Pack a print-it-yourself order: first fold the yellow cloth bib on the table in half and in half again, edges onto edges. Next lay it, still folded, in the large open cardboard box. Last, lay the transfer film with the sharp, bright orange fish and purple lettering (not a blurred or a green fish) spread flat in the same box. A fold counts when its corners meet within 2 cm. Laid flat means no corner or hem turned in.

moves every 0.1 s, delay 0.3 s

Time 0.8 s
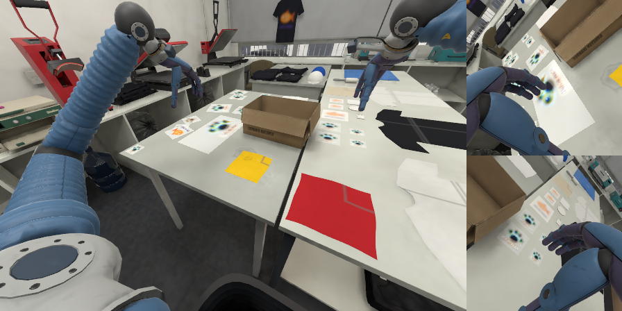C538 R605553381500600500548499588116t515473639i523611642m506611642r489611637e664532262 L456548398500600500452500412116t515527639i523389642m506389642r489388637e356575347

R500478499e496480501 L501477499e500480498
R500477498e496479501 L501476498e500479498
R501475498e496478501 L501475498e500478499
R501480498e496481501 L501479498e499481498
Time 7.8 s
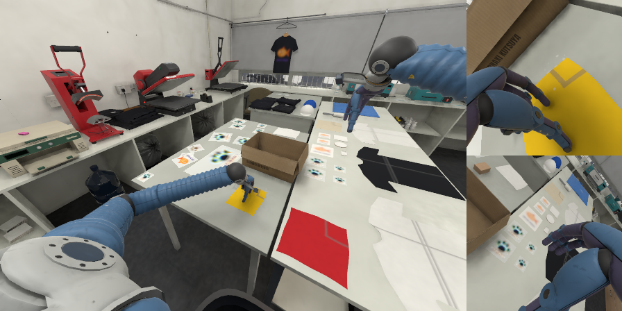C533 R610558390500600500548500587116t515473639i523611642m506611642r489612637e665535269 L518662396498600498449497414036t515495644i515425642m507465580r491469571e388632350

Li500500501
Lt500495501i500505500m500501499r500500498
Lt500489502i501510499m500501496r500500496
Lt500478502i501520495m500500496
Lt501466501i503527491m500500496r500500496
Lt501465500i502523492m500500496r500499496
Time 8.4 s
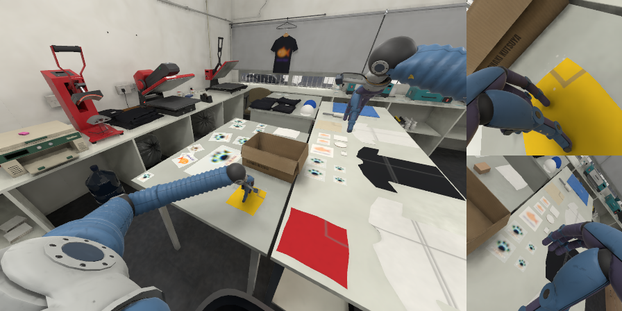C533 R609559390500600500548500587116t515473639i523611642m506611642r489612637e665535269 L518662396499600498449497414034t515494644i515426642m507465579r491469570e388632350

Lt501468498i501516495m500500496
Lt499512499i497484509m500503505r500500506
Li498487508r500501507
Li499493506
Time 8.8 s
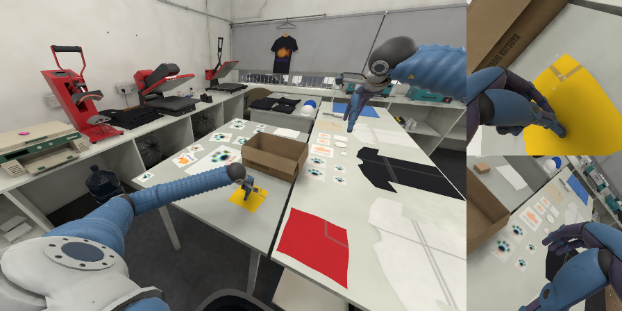C533 R610558390500600500548500587116t515473639i523611642m506611642r489612637e665535269 L518661396498600497449496414000t516471645i518455634m506462575r491468564e388632351

hold
Li500505500
Li499505500
Li499505500
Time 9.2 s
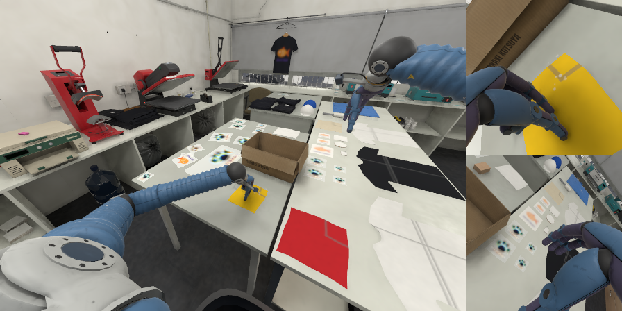C533 R609559390500600500548500587116t515473639i523611642m506611642r489612637e665535269 L518662396498600497449496414014t516483645i516443642m506465578r491469571e388632350

Li500506500
Li500506500
Li500506500
Li500506500
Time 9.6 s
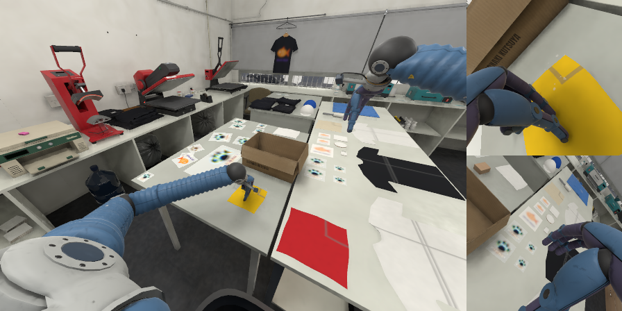C533 R609559390500600500548500587116t515473639i523611642m506611642r489612637e665535269 L518662396498600497449496414012t516484644i515449643m506465578r491469571e388632350

Lt499495501i501505498
Lt499481501i503515492m500500499r500499497
Lt500468499i505524485m501500496r500500496
Lt501465498i505522486r500500496
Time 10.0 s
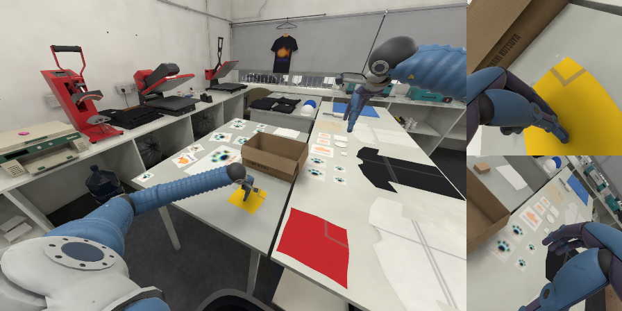C533 R609559390500600500548500587116t515473639i523611642m506611642r489612637e665535269 L518662396498600497449497414010t516485644i515456643m506465578r491469571e388632350

Lt499502499i498492504m500501504r500501503
Lt499497500i499496503m500502504r500500503
Lt500484500i501507497m500502501r500499500
Lt499497500i500498502m500502503r500500501
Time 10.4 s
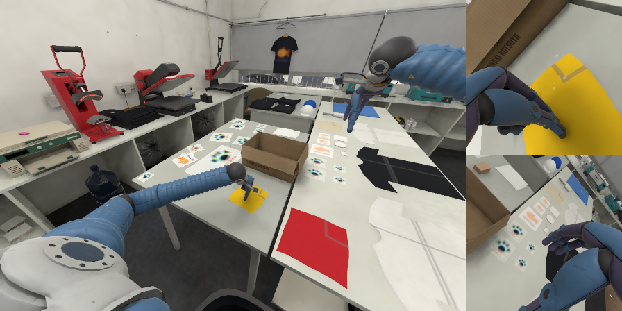C533 R610558390500600500548500587116t515473639i523611642m506611642r489612637e665535269 L518662396498600497449496414000t516477645i517465638m506464576r491468567e388632351

Lt499499500i499496502
Lt499493500i500501499m500501502r500500501
L500497499i500500499
L500492498i499492501m501501501
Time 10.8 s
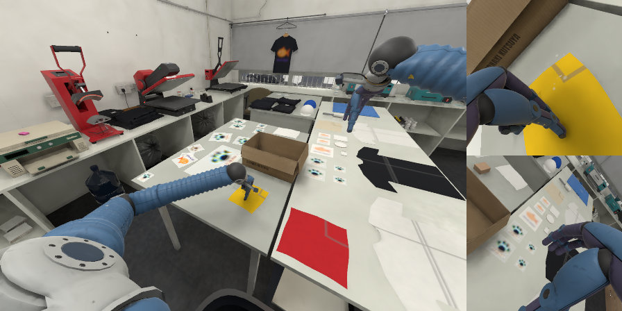C533 R609559390500600500548500587116t515473639i523611642m506611642r489612637e665535269 L518662396498600497449496414000t516478645i516461641m506465578r491469570e388632351

L501492499t499494500i499487502r500500501
Lt499496499i500489501
hold
L500498498i500497500
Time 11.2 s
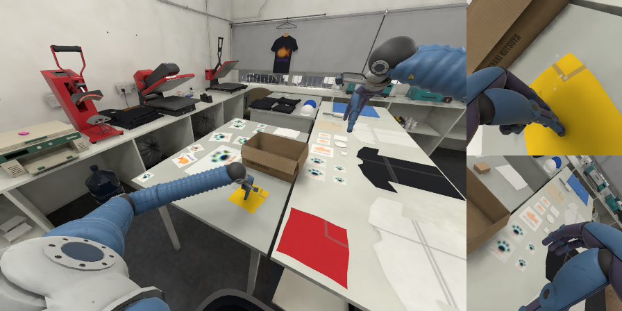C533 R610559390500600500548500587116t515473639i523611642m506611642r489612637e665535268 L518660395498600497449496414000t516473645i515456641m506465579r491468570e388631351

hold
hold
L502498501500502500500t498503500i499495500m500501501
L503498502499504500500t498507500i500492500
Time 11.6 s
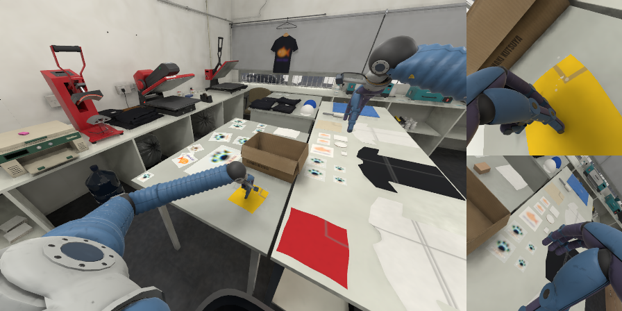C533 R610558390500600500548500587116t515473639i523611642m506611642r489612637e665535268 L518660395498600497449497414000t517471644i516447642m507465579r491468571e388631351

L504498503499504500500t498510500i500490500
L504498503500504500500t498511500i500489500
L503498503500504500500t498512499i499489500m500500501
L503498502499504501500t498512499i499489500
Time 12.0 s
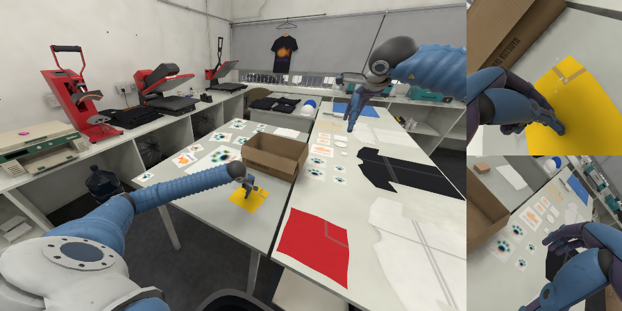C533 R610559390500600500548500587116t515473639i523611642m506611642r489612637e665535268 L519660396498600496445496416010t517477644i515439642m506466579r491468571e389631351

L502498501t498512499i500490500
hold
Lt499506499
hold
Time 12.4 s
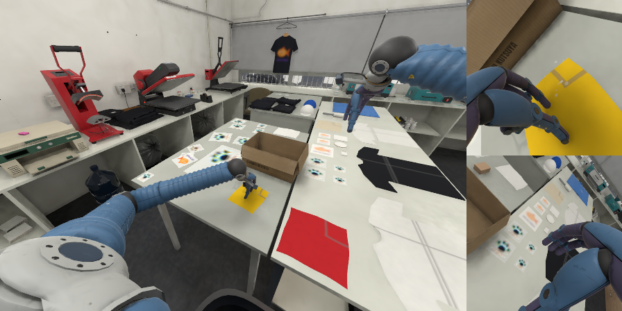C533 R609559390500600500548500587116t515473639i523611642m506611642r489612637e665535268 L520660398497600496441494419029t516490644i515425642m506466580r491468571e390630353

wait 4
L501499498
hold
hold
hold
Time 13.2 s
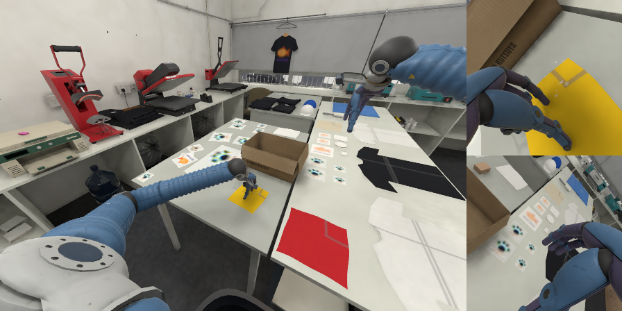C533 R610559390500600500548500587116t515473639i523611642m506611642r489612637e665535268 L520660398497600495441494419035t516494644i515422642m506466580r491468571e390630352

L501501500
L502504500
L501505499
L500504499
hold
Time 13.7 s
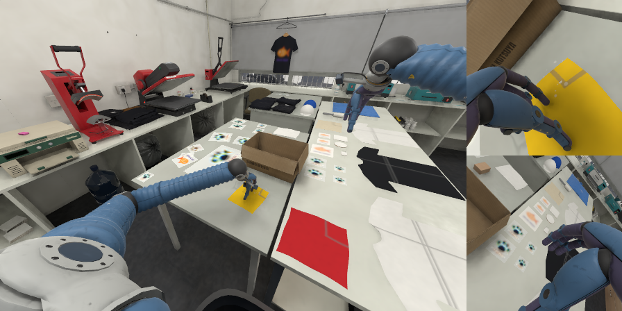C533 R610559390500600500548500587116t515473639i523611642m506611642r489612637e665535268 L520661398497600495441494419035t516494644i515422642m506466580r491468571e390631352

L500503498i500499501
hold
hold
Lt499496500i500502501
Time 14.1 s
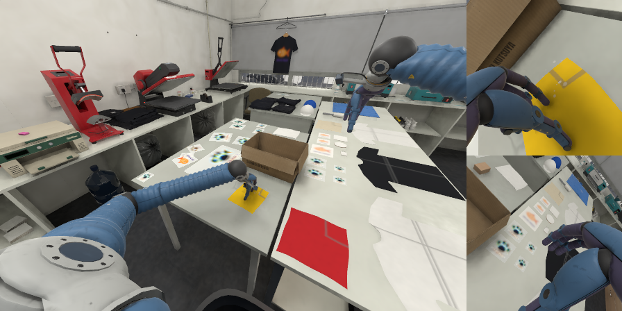C533 R609559390500600500548500587116t515473639i523611642m506611642r489612637e665535269 L520662399498600497441496419035t516494644i515423641m506466580r491468571e390631352

Lt499495501i500505501
Lt499495501i500509501
L499503498499501501500t499495500i500504500
Li501504500
Li500504500
Lt499495501r500500499
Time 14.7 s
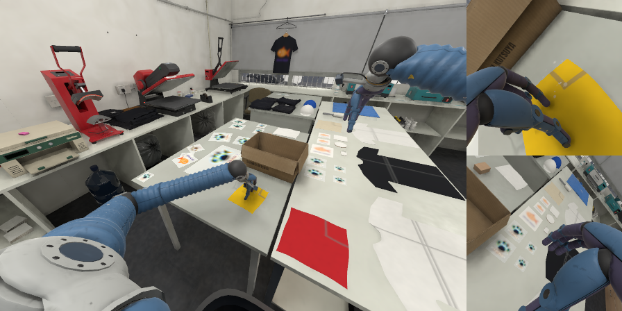C533 R609559390500600500548500587116t515473639i523611642m506611642r489612637e665535269 L520662399498600497441496419028t516489644i515429642m506466580r491468571e390631352

Lt499482501i501516496m500501497r500500497
Lt500469500i503525491m500500496r500500496
Lt501466499i503524491r500500496
Lt499506499i499487505m501501501r500500503
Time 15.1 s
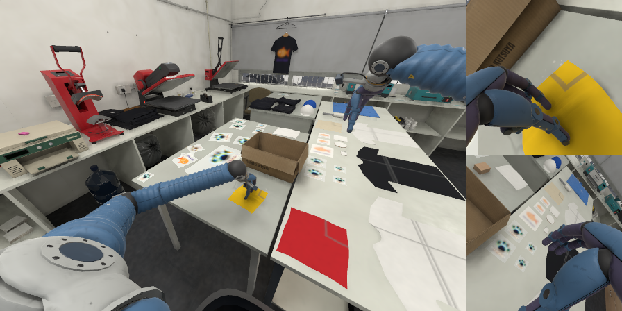C533 R609559390500600500548500587116t515473639i523611642m506611642r489612637e665535269 L520662399497600496441495420023t516487644i515433641m506465580r491468570e390631352

Lt499515499i498479508m501502503
Lt498517498i497480506
Lt497512499i499494501
hold
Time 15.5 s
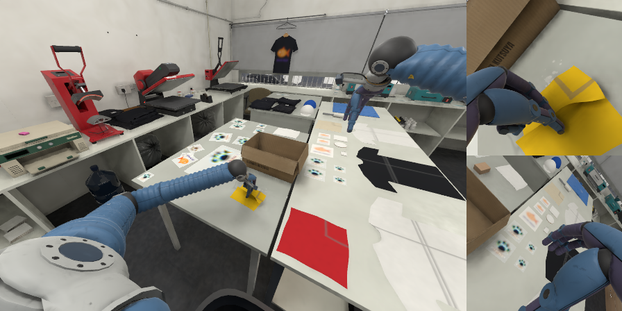C533 R610559390500600500548500587116t515473639i523611642m506611642r489612637e665535269 L520662399497600496441495420007t516475645i516443640m506464578r491468569e390631353

Li500495501m500500501
hold
Lt497501499
L500502498501500500500t497500499i499495502
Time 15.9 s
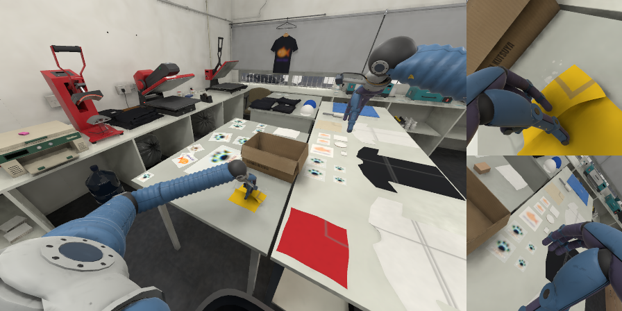C533 R609559390500600500548500587116t515473639i523611642m506611642r489612637e665535269 L520662398497600496441495420023t516489644i515435641m507466580r491468571e390631352

L499500497503500498500t497499499i499494502
L499499497505500497500t497498499
Li500496502
L500500499501500499500t497498499i500500501
Li500503499
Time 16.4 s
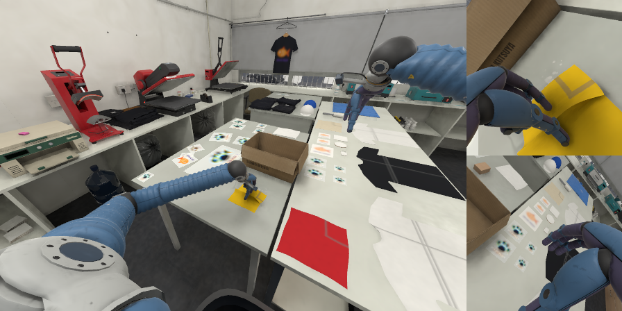C533 R609559390500600500548500587116t515473639i523611642m506611642r489612637e665535269 L520662398499600499441498420024t515487644i515431642m506466580r491468571e388631351

Li500504498
Lt498499500i500505499
L499500498t500495500i501506500
L499500497
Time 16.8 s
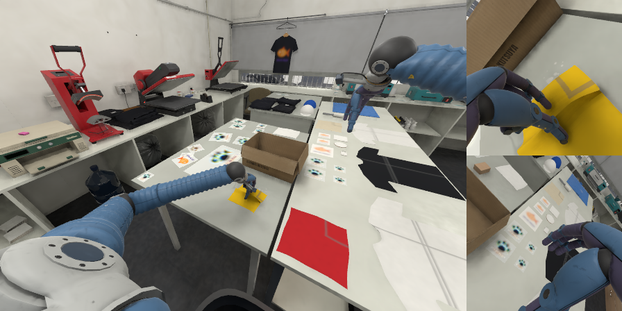C533 R610559390500600500548500587116t515473639i523611642m506611642r489612637e665535269 L520661398500600500441500419022t515485644i514431643m506465580r491468571e388631351

L499500497500500501500t500495500i500506500
L499500497t500495500i500505500
L499501497499500500500t500495500i500506500
L498500497499500500500t499495500i500506500
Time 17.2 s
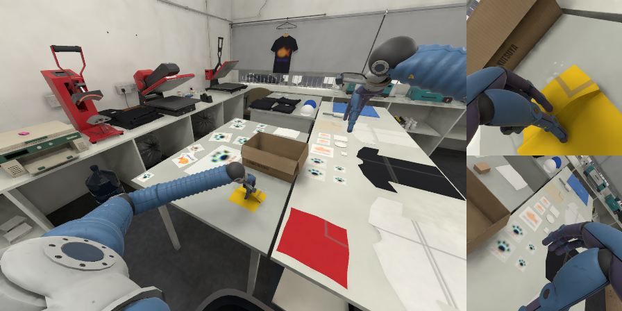C533 R610559390500600500548500587116t515473639i523611642m506611642r489612637e665535269 L520661398500600500441500419016t515482644i515438642m506465580r491468571e387631351

L499500497499500501500t499495500i500506500
Lt499495500i500506500
Lt499495500i500506500
L500500499499500501500i499506500
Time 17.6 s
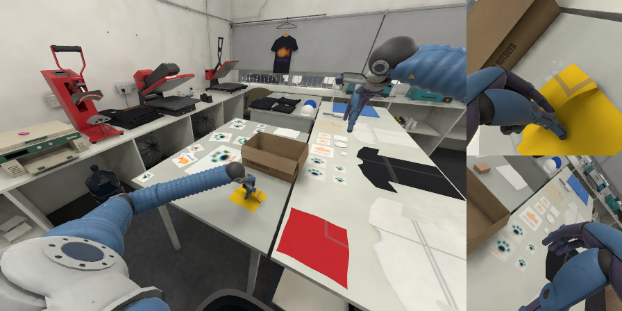C533 R610559390500600500548500587116t515473639i523611642m506611642r489612637e665535268 L519661397499600498441498419010t516479644i515445643m506464579r491468571e387631351

Lt499495500i500506500
Li500507500
Li501507499
Li500503499
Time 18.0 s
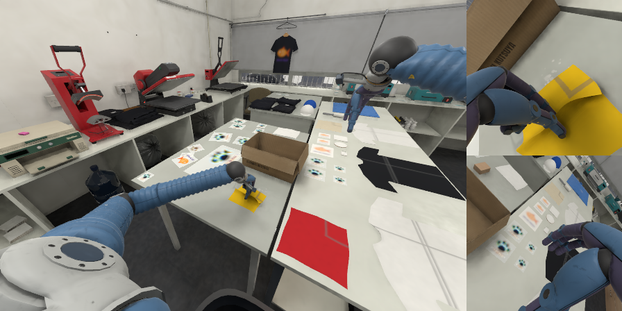C533 R610558390500600500548500587116t515473639i523611642m506611642r489612637e665535269 L519662397498600497441496420005t516478644i515452643m506464580r491468571e388631351

Lt499499500
Lt500490500i502511495m500502500r500500499
Lt500478499i504521489m500501497r500500496
Lt501465497i506529482m500500496
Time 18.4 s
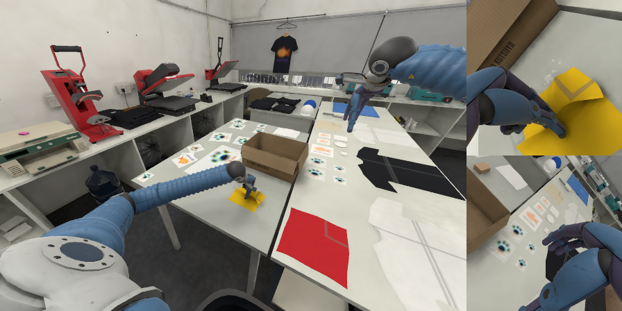C533 R610559390500600500548500587116t515473639i523611642m506611642r489612637e665535269 L519662397498600497441496420002t516477644i515457643m506464580r491468571e388631351

Li506529482m500500496r500500496
Lm501500496r500499496
Lt501467496
Lt501469496i506527483r500500498
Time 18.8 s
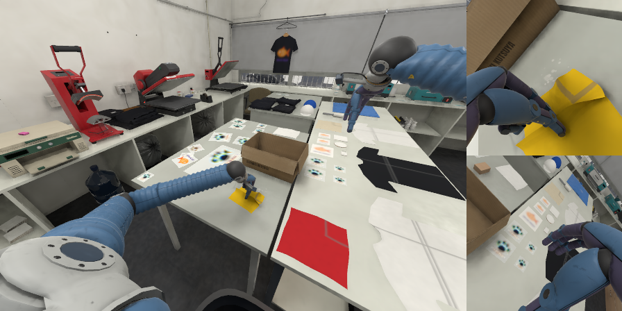C533 R609559390500600500548500587116t515473639i523611642m506611642r489612637e665535269 L519662397498600497441496420000t516475645i516458642m506464577r491468567e388631351

L500498499t500478498i503514491m500501500r500501502
L500497499t499489499i500498498m500502503r500501506
L500496498t499493499i500491500m500502504r500501507
L500495498i500492500e500497502
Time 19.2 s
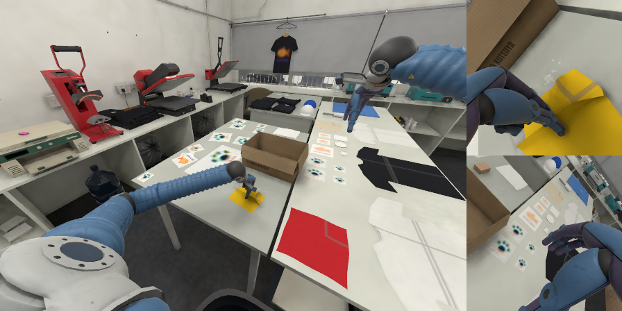C533 R610559390500600500548500587116t515473639i523611642m506611642r489612637e665535269 L519661397498600497441496420000t516474644i515458642m506463577r491468564e388631351

Lt499496499i500494500m500501501
L500494499t499498500i500498501m500502501
L499491497t499500500
L498485496i500501500
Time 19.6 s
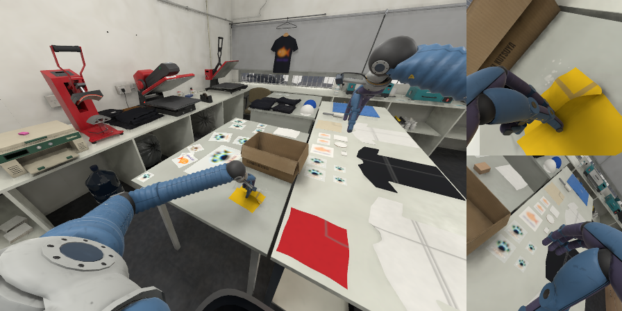C533 R610559390500600500548500587116t515473639i523611642m506611642r489612637e665535268 L519661397498600497441496419000t516468644i515449642m506464580r491469571e388630352

L497481495
L497479494499500501500
L495479491497500502500
L495482491496500503500
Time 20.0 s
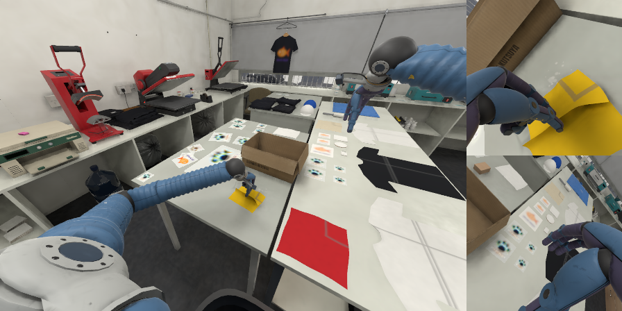C533 R610559390500600500548500587116t515473639i523611642m506611642r489612637e665535268 L518656396498600497441496419000t516469644i516449642m506465580r491469571e387628352

L495487492497500503500
L497492494498500502500
hold
L500497498
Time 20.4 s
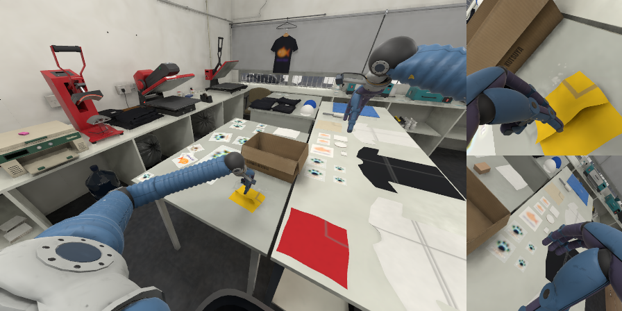C533 R610559390500600500548500587116t515473639i523611642m506611642r489612637e665535268 L516649392495600493441491420000t516469644i516449642m506465580r491469571e387625355

hold
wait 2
L502501500501500499500t498502500i499496500
L504504502502501499500t498506500i499493500
L504505503502502498500t499509500i500490500
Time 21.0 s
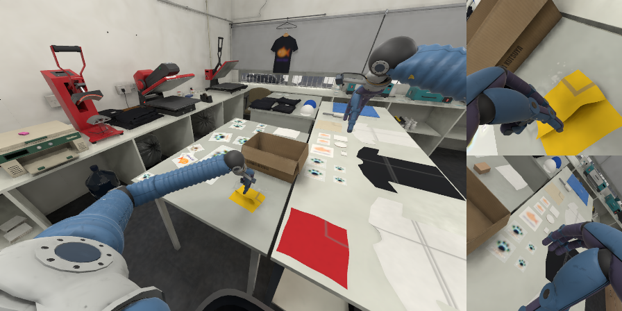C533 R610559390500600500548500587116t515473639i523611642m506611642r489612637e665535268 L515648392494599492441490420000t516469644i516449642m506465580r491469571e387625355

L504504502503502498500t499510500i500489500
L504504502503501498500t499511500i500489500
L504505502502501498500t499512499i500489500
L502507501t499511499i500491500
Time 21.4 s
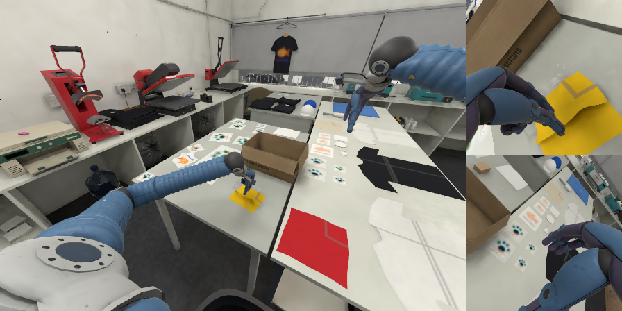C533 R610559390500600500548500587116t515473639i523611642m506611642r489612637e665535268 L517651393496600495439494421010t516477644i515439642m506466580r491469571e387626354

L501509500
L501512499501500500500
L501513499
L500513498
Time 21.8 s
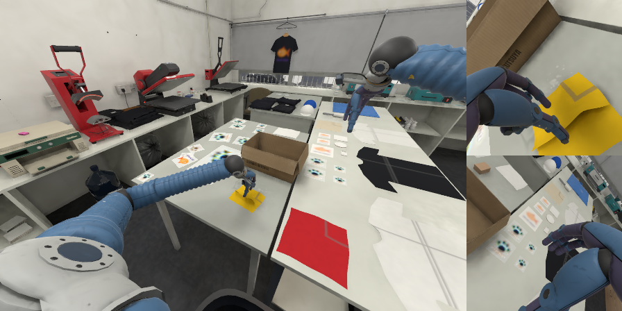C533 R610559390500600500548500587116t515473639i523611642m506611642r489612637e665535268 L518654394498600497438496421026t516488644i515427642m506467581r491469571e386627353

L500510498
L500505499
hold
hold
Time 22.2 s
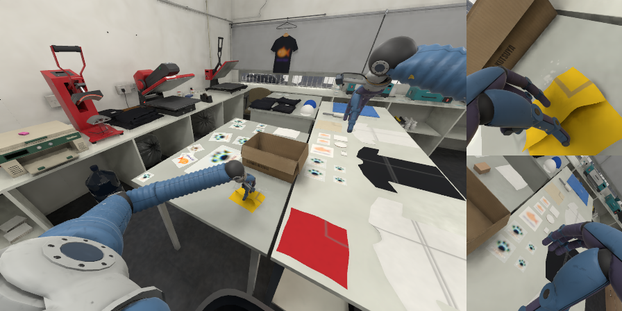C533 R610559390500600500548500587116t515473639i523611642m506611642r489612637e665535268 L518660394498600497438496421028t516489644i515426642m506466581r491469571e386629351

hold
Lt499496500i500503500
Lt499493500i500506500
Lt499490500i500509500
Lt499495500i500510500
Lt499495500i500504500
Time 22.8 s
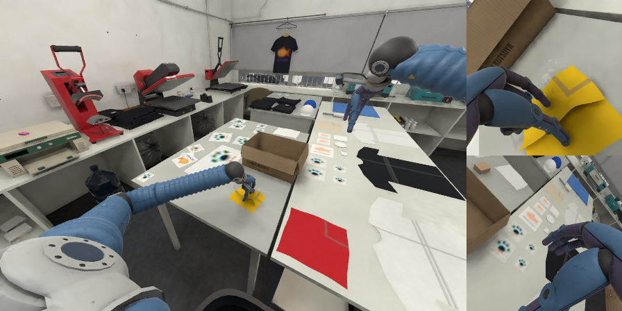C533 R610559390500600500548500587116t515473639i523611642m506611642r489612637e665535268 L518661395498600497438497421024t516486644i515428642m506466581r491469571e386630350

Li500505500
Lt499492500i501506498m500500499r500500499
Lt499499500i500501500m501500500r500499500
Lt499498500i500502500
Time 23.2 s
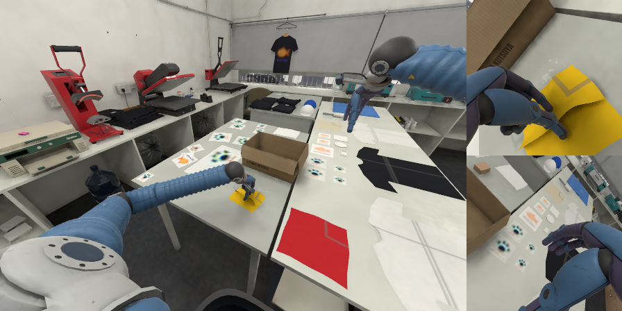C533 R610559390500600500548500587116t515473639i523611642m506611642r489612637e665535268 L518661395498600497438497421013t516479645i515437642m506465580r491469571e386630350

Lt498502500i499499501
hold
Lr500501500
hold
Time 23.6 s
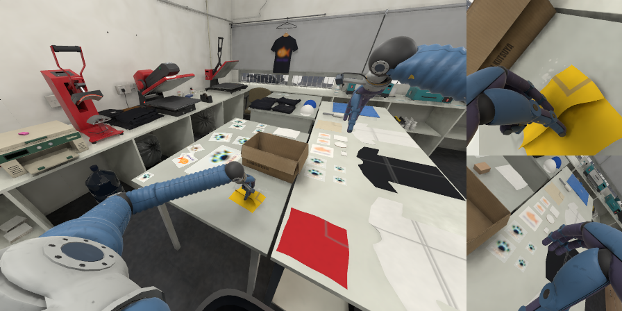C533 R610559390500600500548500587116t515473639i523611642m506611642r489612637e665535268 L518661395498600497438497421008t517476645i515440642m507465580r491468571e386630350

hold
L502501500498500502500t498497499i500503500
L503503501496500503500t498496499i500505500
L503502501497500502500t498495500
Lt498495499i500505500
Lt498495499i500504500
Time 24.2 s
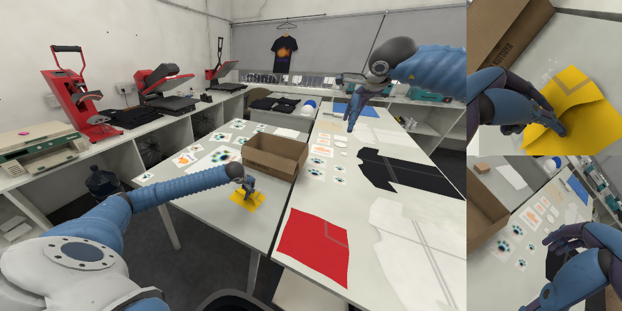C533 R610559390500600500548500587116t515473639i523611642m506611642r489612637e665535268 L518662395496600495439494421008t517476644i515441642m507465580r491469571e388630352

Li500505500
Lt498495499i500505500
Lt498495499i500505500
Lt498495499i500505500
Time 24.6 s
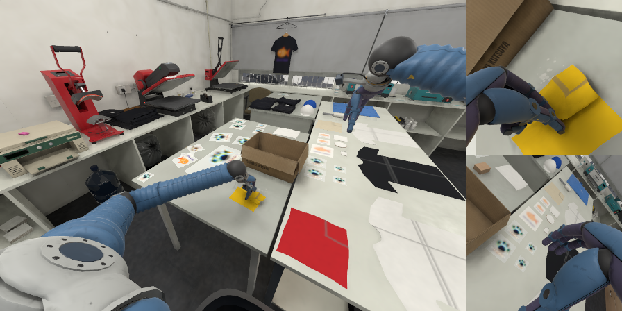C533 R609559390500600500548500588116t515473639i523611642m506611642r489612637e665535269 L519662395495600494439492421000t517470644i515447642m507464580r491469571e388630352

Lt498495499i500505500m500502500
Li500503500
Lt499493500i501507497r500500499
Lt500480498i503518491m500501497r500499497
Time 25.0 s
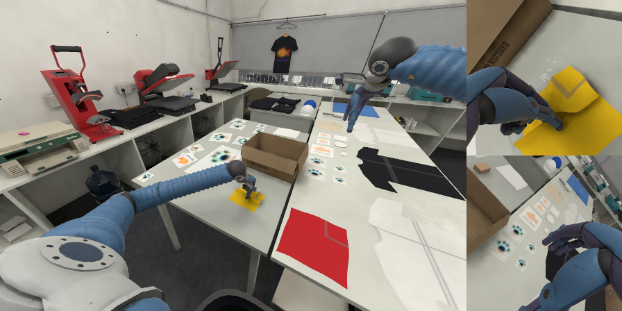C533 R609559390500600500548500588116t515473639i523611642m506611642r489612637e665535269 L519662395495600494439492421000t517468644i515451643m507464580r491469571e388630352

Lt501468494i505527484m500500496r500500496
Lt501465493i506529483m500500496r500500496
Lm500500496r500499496
Lm500500496r500499496
